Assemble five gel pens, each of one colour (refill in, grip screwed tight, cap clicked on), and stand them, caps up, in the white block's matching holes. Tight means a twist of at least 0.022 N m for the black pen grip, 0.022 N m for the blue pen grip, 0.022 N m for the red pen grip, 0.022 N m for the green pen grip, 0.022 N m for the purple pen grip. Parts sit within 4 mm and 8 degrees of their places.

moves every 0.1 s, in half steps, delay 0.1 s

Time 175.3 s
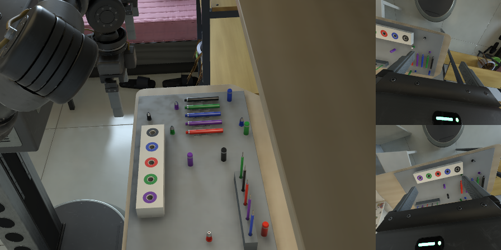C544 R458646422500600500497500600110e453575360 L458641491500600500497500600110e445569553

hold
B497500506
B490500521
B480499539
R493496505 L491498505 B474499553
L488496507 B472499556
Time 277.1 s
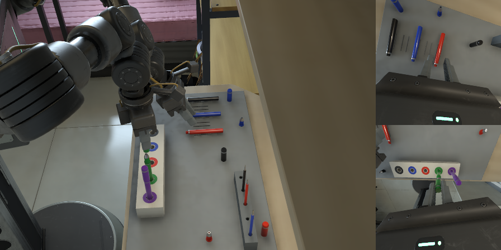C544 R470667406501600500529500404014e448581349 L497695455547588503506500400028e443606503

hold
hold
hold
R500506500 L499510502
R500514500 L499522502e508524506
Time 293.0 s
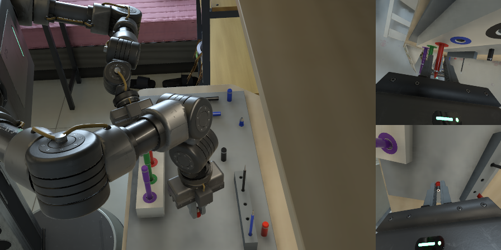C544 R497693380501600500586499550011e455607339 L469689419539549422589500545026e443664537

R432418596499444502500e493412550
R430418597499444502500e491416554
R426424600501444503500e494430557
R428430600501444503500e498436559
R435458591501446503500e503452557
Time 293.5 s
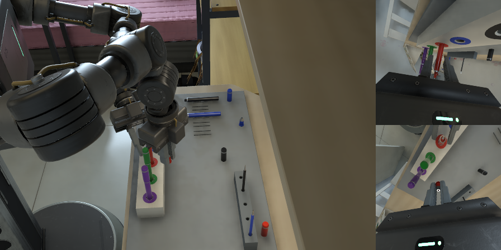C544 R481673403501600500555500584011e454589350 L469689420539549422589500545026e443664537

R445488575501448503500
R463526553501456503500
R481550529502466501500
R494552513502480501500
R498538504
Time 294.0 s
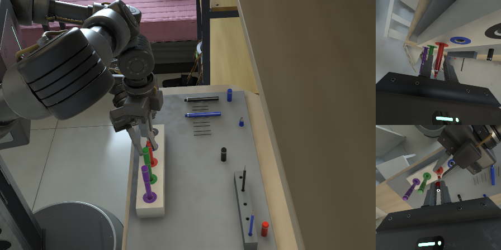C544 R469672419500600500518500598011e457584361 L469689420539549422589500545026e443664537

R499520502
R497508501
hold
hold
hold
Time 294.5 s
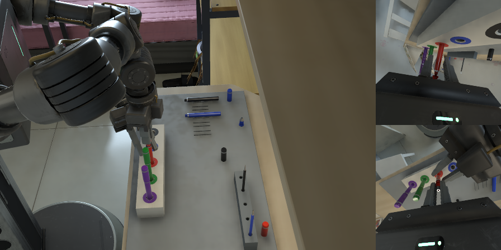C544 R469678420500600500515500599011e460587362 L469689419539549422589500545026e443664537

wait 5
R500502500
R500504500
R500506500
R500508500
R498510499
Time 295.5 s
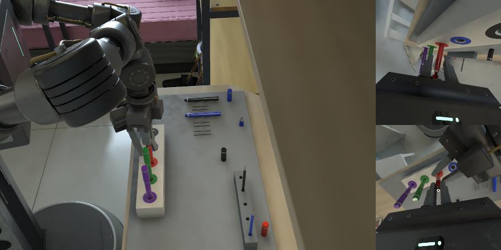C544 R469678420500600500515500599011e460588362 L469689419539549422589500545026e443664537

R498510499
R500510500
hold
R500500500
R500500500
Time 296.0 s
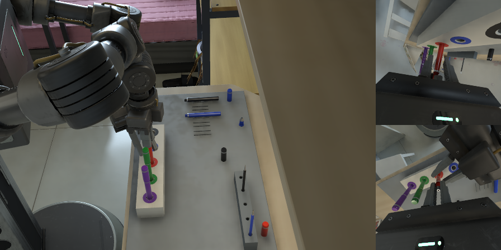C544 R469680420500600500515500599011e461589362 L469689419539549422589500545026e443664537

hold
hold
hold
hold
R500500500498516499500 L500500500500500500474
R500500500498536499500
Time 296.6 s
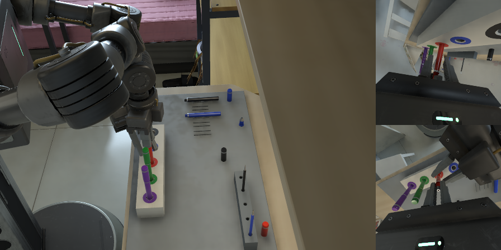C544 R469680420500600500516500599011e461589362 L469689419539549422589500545026e443664537

R500500500500570500500
R500500500500600500500
R500500500501620498500e498498499 L500500500
R500500500501626498500
R500500500500630500500
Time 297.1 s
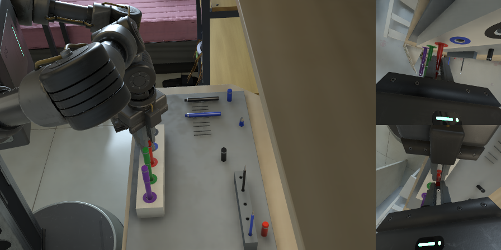C544 R469680420500600500578500563011e461589362 L469689420539549422589500545012e443664537

R500500500500630500500e502502501
R500500500500630500500
R500500500500632500500e499498502
R500500500500632500500
R500500500500632500500
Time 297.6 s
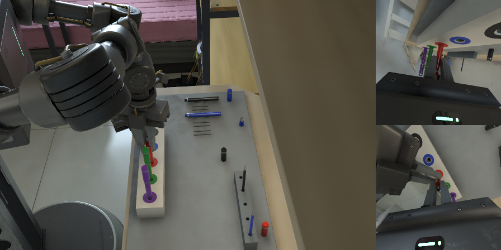C544 R469680420500600500591500459011e461590362 L469689420539549422589500545011e443664537

R500500500500630500500e500500500
R497500501500632500500
R497500501500632500500
R497500501500630500500e500502500
R500500500500630500500
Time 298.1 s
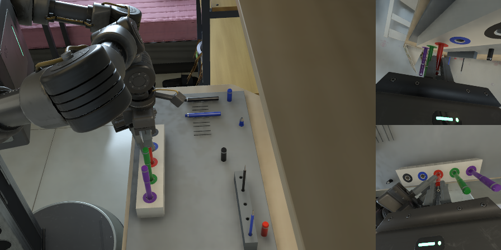C544 R469680420500600500504500400011e461590362 L469689420539549422589500545011e443664537

R500500500500632500500
R500500500500632500500e500500500
R499500502500632500500
R499500502500630500500
R499500502500630500500e502500501
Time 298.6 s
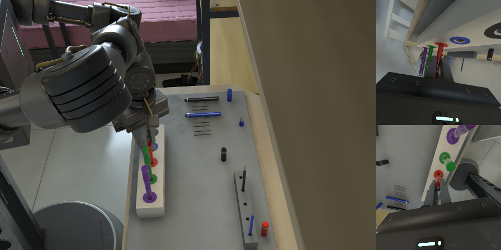C544 R469680419500600500413500451011e462590362 L469689420539549422589500545011e443664537

R500500500501632498500
R500500500501632498500
R497500501500632500500e499500497
R499500502502626501500
R499500502500598500500
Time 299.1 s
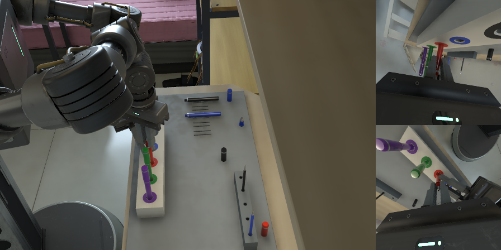C544 R469680419500600499418501557011e462591362 L469689420539549422589500545011e443664537

R500500500500560500515
R500500500500496500513e498494499
R500500500502436501500
R500500500500396500500
R500500500500378500500
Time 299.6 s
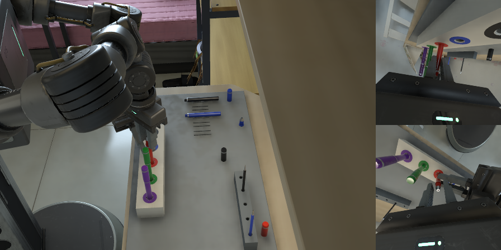C544 R469680420500600500422500563023e462591362 L469689420539549422589500545011e443664537

R500500500500370500500e498496499
R500500500500368500500
R500500500500368500500
R498500499500370500500e499498502
R500500500500368500500
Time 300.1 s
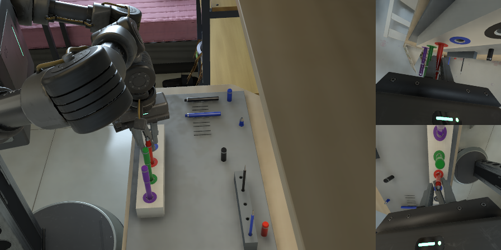C544 R469680420500600500408500460024e462591362 L469689420539549422589500545011e443664537

R500500500500370500500
R500500500500368500500e499498502
R500500500500368500500
R500498500500368500500
R499500502500368500500e497494501
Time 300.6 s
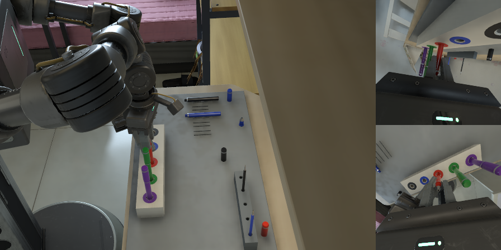C544 R469680420500600500495500400024e462590362 L469689420539549422589500545011e443664537

R500500500500368500500
R500500500500368500500
R500498500500370500500
R500500500500368500500e500498500
R500500500500368500500
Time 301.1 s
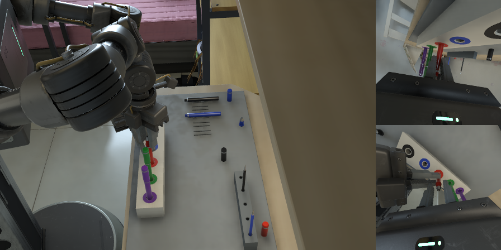C544 R469680420500600500587500451024e462590362 L469689420539549422589501545011e443664537

R500500500500368500500e497494501
R498500499500368500500
R500500500500374500500
R500500500500398500500
R500500500500434500476e497496501
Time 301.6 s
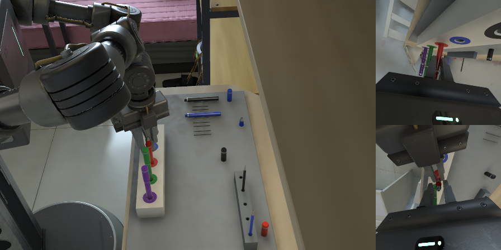C544 R469680420500600500584500554024e461590362 L469689420539549422589500545011e443664537

R500500500500500500500
R499498502500560500500
R500498500500604500500
R500500500500622500500e501500498
R500500500502630501500
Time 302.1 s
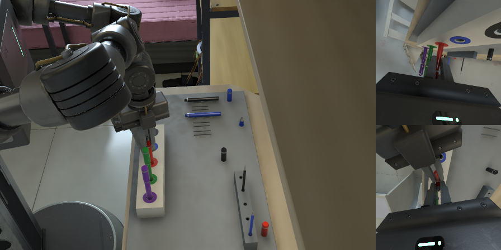C544 R469680420500600500596500527011e461590363 L469689420539549422589500545011e443664537

R500500500500630500500e500498500
R498500499500630500500
R500498500500632500500
R499500502500632500500e500500500
R499500502500630500500
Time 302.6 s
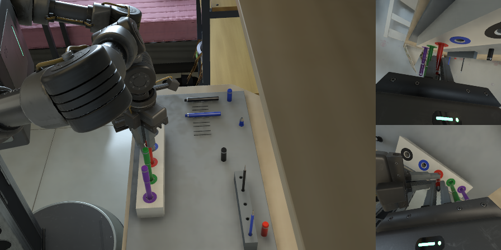C544 R469681420500600500568500426011e462590362 L469689420539549422589500545011e443664537

R497498501500632500500
R497500501501632498500e499500497
R500500500500632500500
R500500500500630500500
R500500500500632500500e500500500
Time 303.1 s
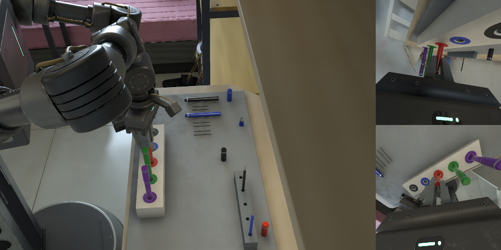C544 R469681420500600500465500406011e462590362 L469689420539549422589500545011e443664537

R499500502500632500500
R499498502500630500500
R499498502500630500500e500500500
R500500500500630500500
R500500500500632500500e500498500
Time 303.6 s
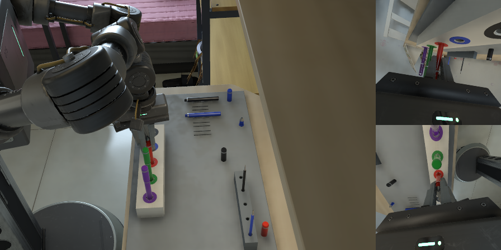C544 R469681420500600500400500490011e462591362 L469689420539549422589501545011e443665537

R500500500500632500500
R500500500500628500500
R499500502500610500500e500498500
R500500500500588500500
R500498500500554500500
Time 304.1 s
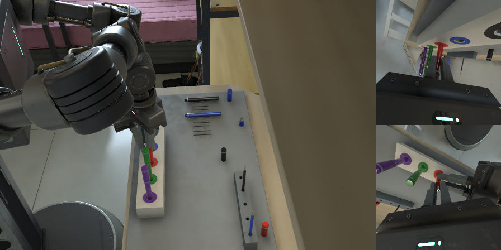C544 R469681420500600500440500580011e462591362 L469689420539549422589501545011e443664537

R500498500500526500500
hold
hold
hold
R500500500500496500514
R500500500500488500513
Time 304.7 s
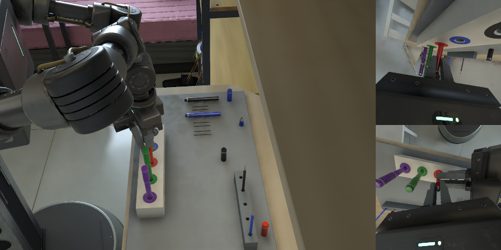C544 R469681420500600500455500589011e462591362 L469689420539549422589501545011e443664537

R500500500500460500500
R500500500500430500500
R500500500500400500500e497496501
R500500500500382500500
R497498501500372500500
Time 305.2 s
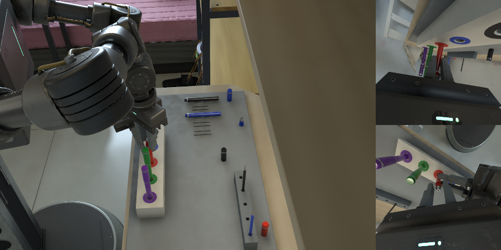C544 R469681420500600500422500563024e462591362 L469689420539549422589500545011e443664537

R497498501500368500500e498496499
R500500500500368500500
R500500500500366500500
R500500500500368500500e500498500
R500500500500368500500
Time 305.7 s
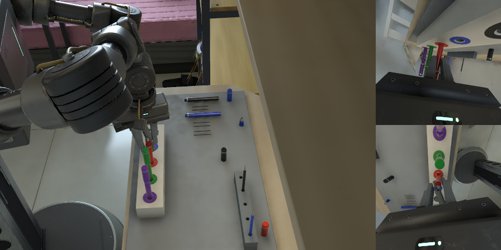C544 R469681420500600500408500461024e462591362 L469689420539549422589500545011e443664537

R500500500500370500500
R500500500500368500500e497496501
R500500500500368500500
R500500500501368498500
R500500500500370500500e500498500
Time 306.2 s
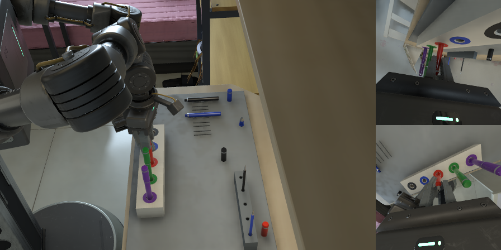C544 R469681420500600500495500400024e462590362 L469689420539549422589500545011e443664537

R500500500500368500500
R500498500500368500500
R500500500500368500500e498496499
R498500499500368500500
R500500500500366500500
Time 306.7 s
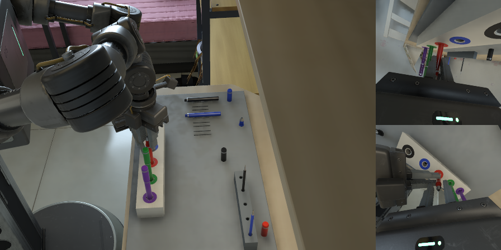C544 R469681420500600500587500450024e462590362 L469689420539549422589501545011e443664537

R500500500500368500500e499498502
R500500500500374500500
R500500500500396500500
R499498502500432500476
R500500500500496500500
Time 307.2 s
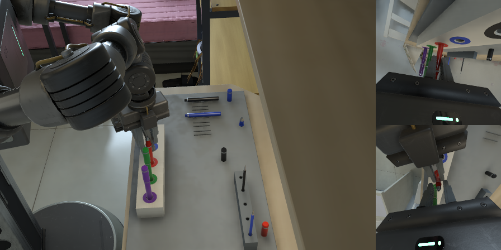C544 R469681420500600500586500551024e461590362 L469689420539549422589500545011e443664537

R500500500500558500500e497496501
R500500500500604500500
R500500500500622500500
R500500500500628500500e501500498
R500500500500630500500
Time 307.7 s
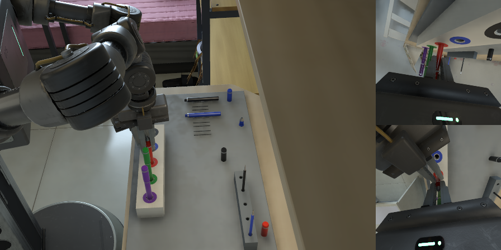C544 R469681420500600500600500507011e461590362 L469689420539549422589500545011e443664537

R498500499500632500500
R498500499500632500500e499500497
R500500500500632500500
R500500500500630500500
R499500502500632500500e500500500
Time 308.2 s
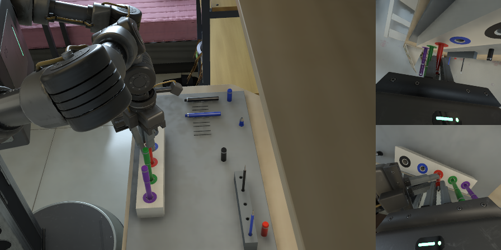C544 R469681420500600500551500414011e462590362 L469689420539549422589500545011e443664537

R499500502500630500500
R497500501500630500500
R499500502500630500500e501500498
R500500500500632500500
R500500500500632500500
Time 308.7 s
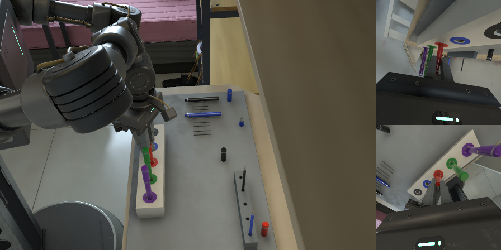C544 R469681420500600500446500416011e462591362 L469689420539549422589500545011e443664537

R499500502500632500500e500502500
R499500502500630500500
R499500502500632500500
R499500502501632498500e501500498
R500500500501630498500
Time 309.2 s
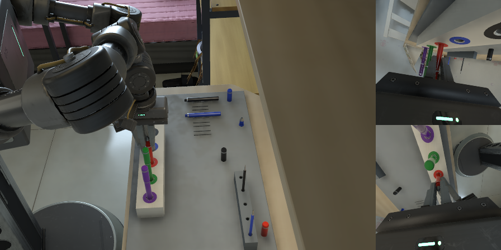C544 R469681420500600500401500511011e462591362 L469689420539549422589500545011e443665537

R500500500500622500500
R500500500500592500500e500500500
R500500500500552500515
R500500500500488500513
R500500500500432500500
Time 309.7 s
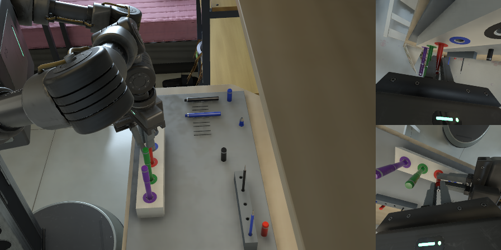C544 R469681420500600499443501582012e462591362 L469689420539549422589501545011e443664537

R500500500500392500500e498496499
R500500500500378500500
R499498502500370500500
R498498499500368500500e498498499
R500500500500366500500
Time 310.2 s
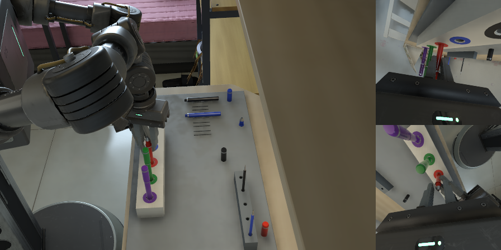C544 R469681420500600500401500515024e462591362 L469689420539549422589500545011e443664537

R500500500500370500500
R500500500500370500500e499496502
R500500500500368500500
R500500500500368500500
R500500500500366500500e499498502
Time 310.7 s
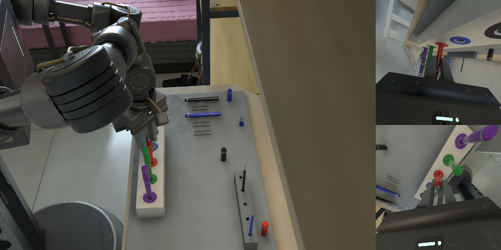C544 R469681420500600500442500418024e462590362 L469689420539549422589500545011e443664537

R500500500500368500500
R500500500500368500500
R498500499500368500500e497498501
R500500500500370500500
R500498500500370500500
